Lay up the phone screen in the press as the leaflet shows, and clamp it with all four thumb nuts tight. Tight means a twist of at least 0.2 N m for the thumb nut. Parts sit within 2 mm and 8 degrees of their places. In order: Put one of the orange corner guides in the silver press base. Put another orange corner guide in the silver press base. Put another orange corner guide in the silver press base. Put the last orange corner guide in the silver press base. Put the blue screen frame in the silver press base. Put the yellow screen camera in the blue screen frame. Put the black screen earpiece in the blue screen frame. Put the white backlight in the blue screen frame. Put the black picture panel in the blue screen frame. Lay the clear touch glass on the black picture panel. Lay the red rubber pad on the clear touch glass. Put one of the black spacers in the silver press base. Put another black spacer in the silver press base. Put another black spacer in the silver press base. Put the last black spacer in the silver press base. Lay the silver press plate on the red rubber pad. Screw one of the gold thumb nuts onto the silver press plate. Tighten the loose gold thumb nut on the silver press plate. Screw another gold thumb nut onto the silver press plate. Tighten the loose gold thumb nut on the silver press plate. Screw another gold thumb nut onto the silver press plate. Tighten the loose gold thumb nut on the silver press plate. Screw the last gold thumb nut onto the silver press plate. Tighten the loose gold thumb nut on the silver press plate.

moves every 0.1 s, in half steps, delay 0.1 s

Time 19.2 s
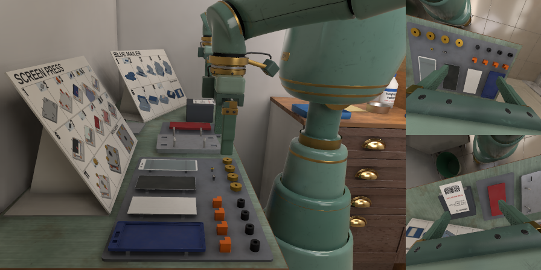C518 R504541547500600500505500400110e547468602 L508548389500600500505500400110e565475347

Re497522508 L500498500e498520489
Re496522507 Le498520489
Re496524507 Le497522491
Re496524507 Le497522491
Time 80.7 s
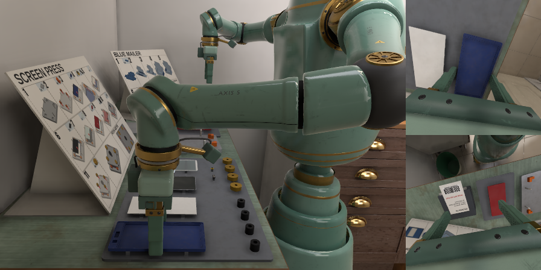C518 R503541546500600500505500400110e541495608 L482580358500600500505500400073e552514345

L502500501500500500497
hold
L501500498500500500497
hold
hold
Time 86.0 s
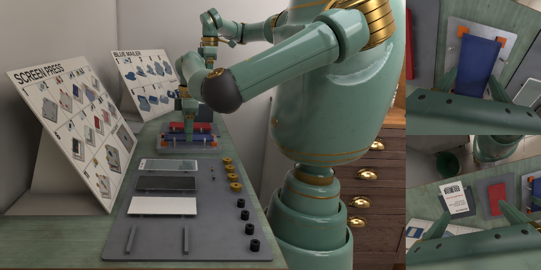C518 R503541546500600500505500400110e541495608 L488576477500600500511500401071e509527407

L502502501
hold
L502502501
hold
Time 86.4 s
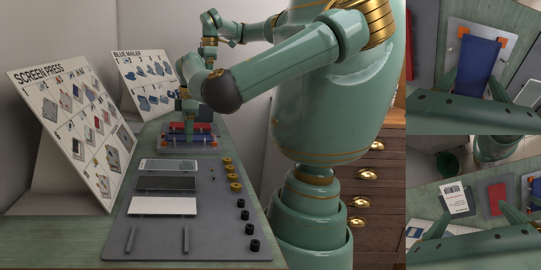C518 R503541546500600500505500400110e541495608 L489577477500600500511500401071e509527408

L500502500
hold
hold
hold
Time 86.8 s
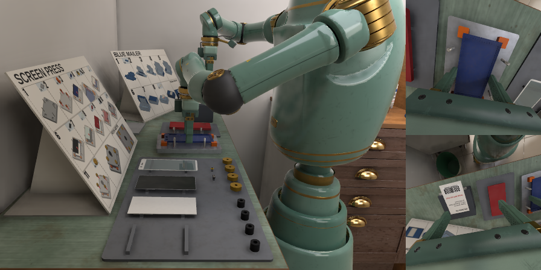C518 R503541546500600500505500400110e541495608 L489577477500600500511500401071e509527408

L503502499
hold
L500504500
L500504500
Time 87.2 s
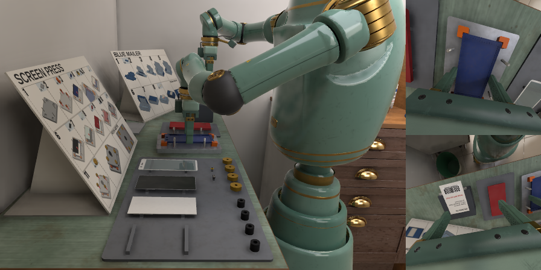C518 R503541546500600500505500400110e541495608 L489578477500600500511500401071e509528408

L500506500
L500508500
L501506498
L503504499
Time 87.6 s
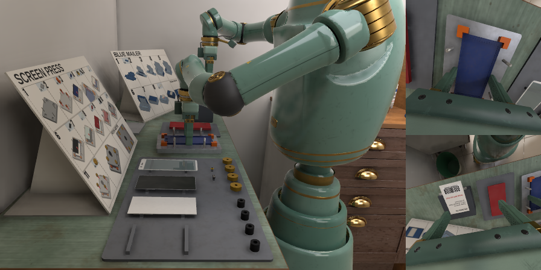C518 R503541546500600500505500400110e541495608 L489579477500600500511500401071e510528408

L503506499
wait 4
L500504500
hold
L501502498500500500512
hold
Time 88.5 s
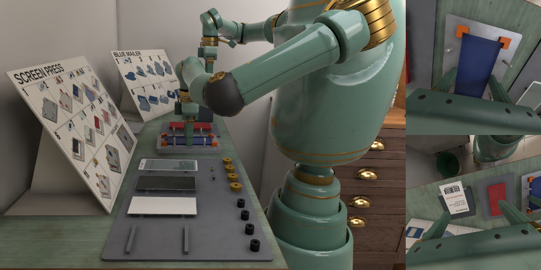C518 R504541546500600500505500400110e541495608 L489580477500600500511500401071e510528408

hold
hold
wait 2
L501484498
L501464498500502500503
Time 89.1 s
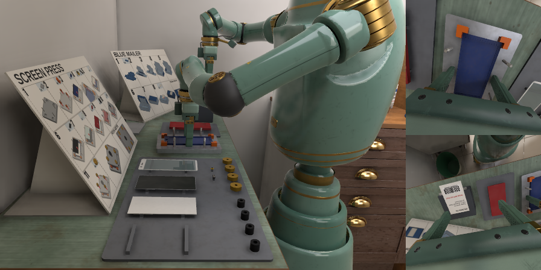C518 R503541547500600500505500400110e541495608 L489579477500600500511500401083e510529408

L502448497500506500503
L502444494500512500497
L505460486500524500500
L508480481498534499500e502498482
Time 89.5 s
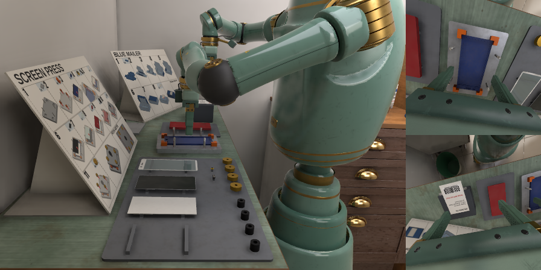C518 R503541547500600500505500400110e541495608 L489569476499600500504500400084e506522406

L510492478498538499497
L510496478500538500500
L510498478500538500497
L510500478498538499500
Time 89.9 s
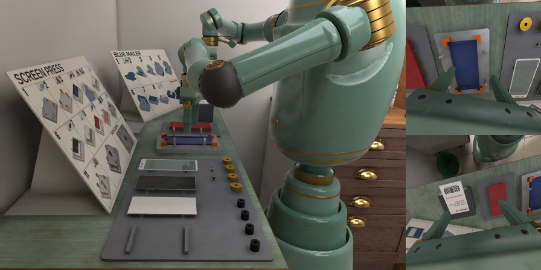C518 R503541547500600500505500400110e542495608 L491567471499600500475500403078e507522402

L509500480498536499497
L509500480500536500500e512514482
L511500481500538500497e514516483
L511500481500538500500e511512483
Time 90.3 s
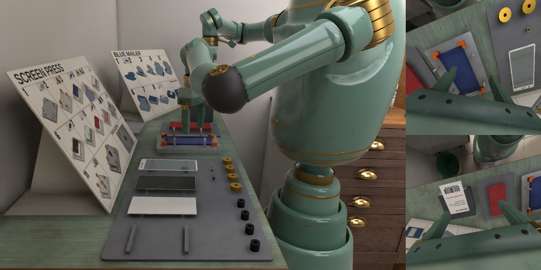C518 R503541547500600500505500400110e542495608 L493567467500600500449500414072e509524398

L509500480500538500497e510510482
L509502480500538500500e510510482
L510502478498538499497e512510482
L510502478498538499500
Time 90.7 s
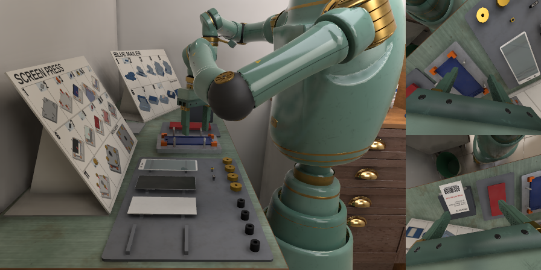C518 R503541546500600500505500400110e541495608 L495568462499600500426500433066e512527394

L509502480500536500497
L509502480500538500500
L511502481500538500497
L509500480500536500500
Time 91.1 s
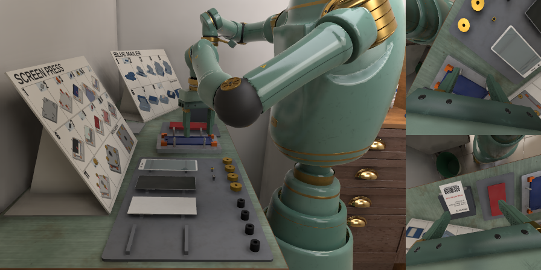C518 R503541546500600500505500400110e542495608 L497568457500600500410500457060e515529390

L509498480500538500497e515512486
L510500478500538500500e515512486
L510500478500538500497e513510485
L508498477498538499500e515508486
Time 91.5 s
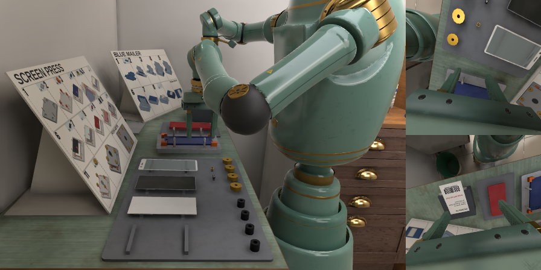C518 R503541546500600500505500400110e541495608 L499568453500600501401500484054e518531386

L510500478498536499497
L511500481500536500500
L510502478500538500497
L508500477500538500500
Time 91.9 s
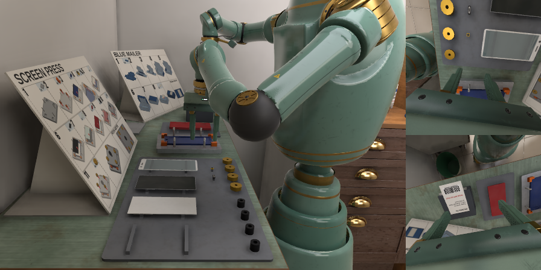C518 R503541547500600500505500400110e542495608 L501568448500600500401500513048e521533382

L507500478500538500497
L508500481499538502500
L508502481499538502497e506492480
L508502481500536500500e506488477
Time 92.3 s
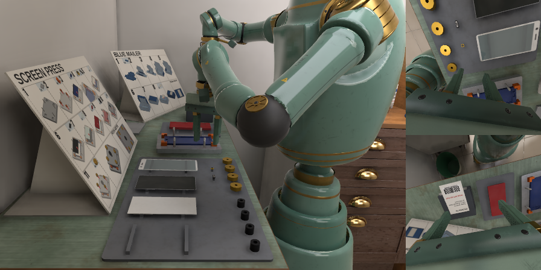C518 R503541546500600500505500400110e542495608 L502568444500600500409500541042e524534379

L509500480501536498497e512496482
L512498479500538500500e518504483
L512500479500538500497e520508485
L510500478500538500500
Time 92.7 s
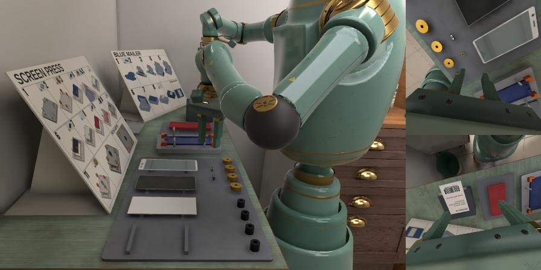C518 R503541546500600500505500400110e542495608 L504568439500600500424499565036e527533374

L509500480500538500497e511494481
L506498480500538500500e508490481
L508498481500538500497
L510500478500536500500
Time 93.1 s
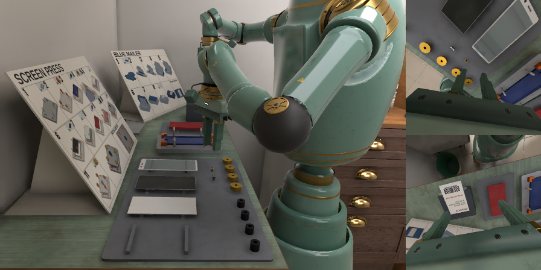C518 R503541546500600500505500400110e541495608 L506568435500600501447499585030e530533370

L510504478500536500497
L507508478500538500500
L507518483498538499497
L506526487497534501500
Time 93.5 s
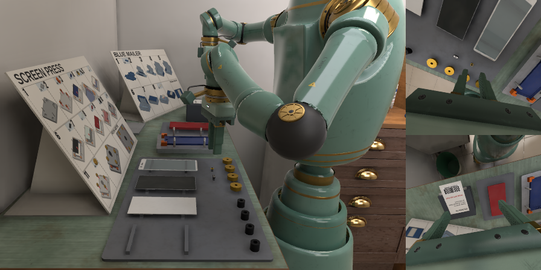C518 R503541546500600500505500400110e541495608 L507570430500600501473499596024e535535367

L503530492499528502497e524518500
L502530497500522500500e521516502
L501524498500514500497e517516504
L502516501500508500500
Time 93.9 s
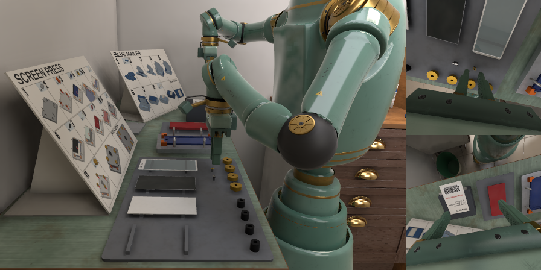C518 R503541546500600500505500400110e542495608 L508576429501600500492500600018e540539367

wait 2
L500500500
L500500500
L500500500502500501503
L500502500
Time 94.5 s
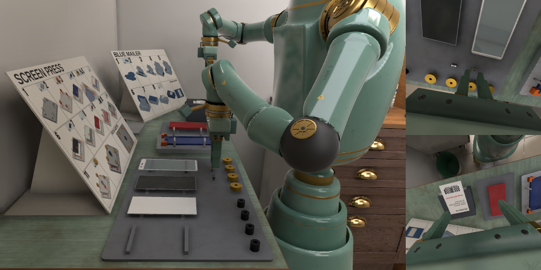C518 R503541546500600500505500400110e541495608 L508578429501600500495500600018e542540367

L500504500500500500497
L501506503
L499508502500500500497
L500510500500500500497
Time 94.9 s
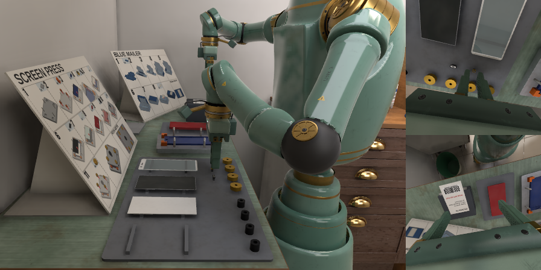C518 R503541546500600500505500400110e541495608 L508579429500600500495500600018e542541368

L498508499500500500497
L498506499500500500497
hold
hold
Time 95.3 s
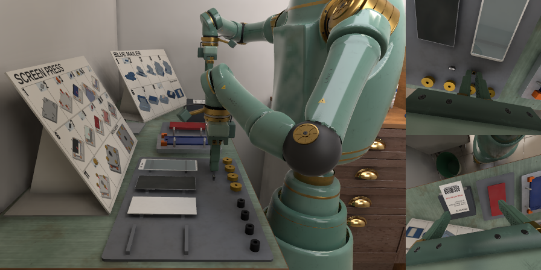C518 R503541546500600500505500400110e541495608 L507581429501600500495500600012e543542368

hold
L503500499
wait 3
L503500499
hold
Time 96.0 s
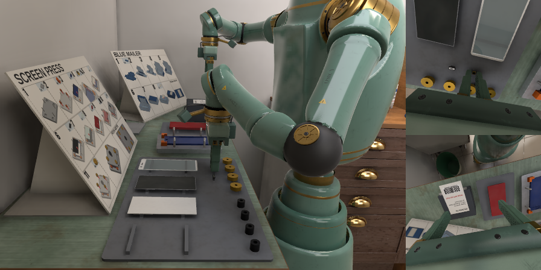C518 R503541546500600500505500400110e541495608 L508581429500600500495500600012e544542368

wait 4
L502498501
hold
hold
L503498499
hold
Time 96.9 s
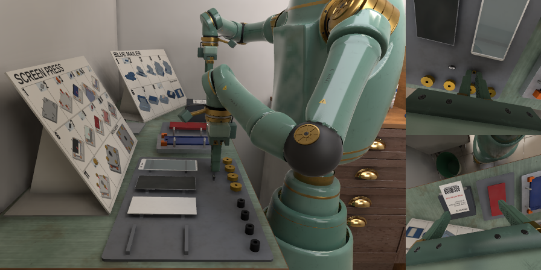C518 R503541546500600500505500400110e541495608 L508581429500600500495500600012e544542368

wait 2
L500500500
hold
L499500502
hold
L500498500
hold
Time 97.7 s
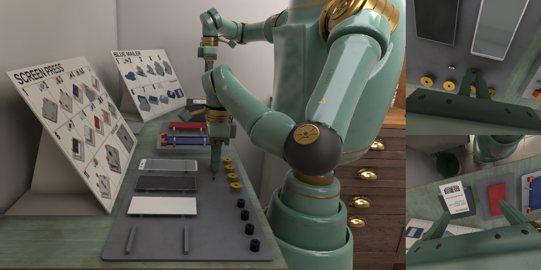C518 R503541546500600500505500400110e541495608 L508581429500600500495500600012e544542368

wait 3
L501500498
hold
L500500500
L500500500
hold
hold
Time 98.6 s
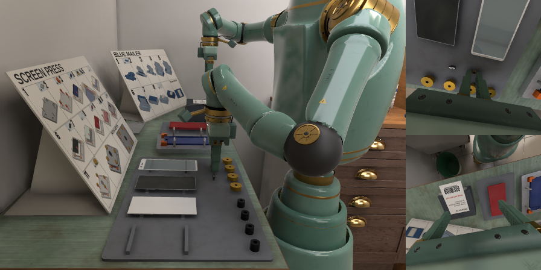C518 R503541546500600500505500400110e541495608 L508581429501600500495500600012e544542368

L500500500500500500497
hold
L500500500500500500497
hold
hold
